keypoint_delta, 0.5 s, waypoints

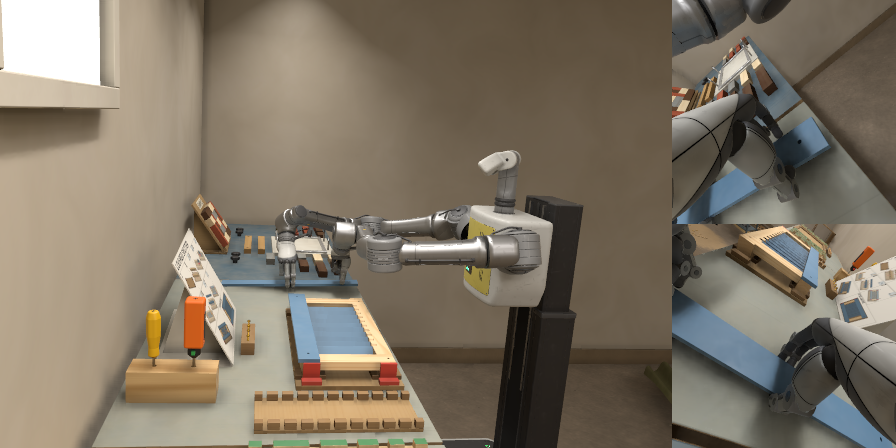R -129 610 2043, 5 100 0, 4 0 -100, 47, tips 13 18 134, 26 81 136, 7 81 135, -11 45 61. L 60 599 2050, 0 100 1, 7 1 -100, 29, tips 15 -20 122, 16 -82 124, 7 -48 68, -11 -46 61. Base. Camera 1475, 1 18 98, 100 -6 0

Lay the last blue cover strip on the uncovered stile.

R500499500500501486499501515t501521496i499489498m500489497r500501499 L500493499502499485500499516t497511509i500490509m500501511r500503510 B500500500
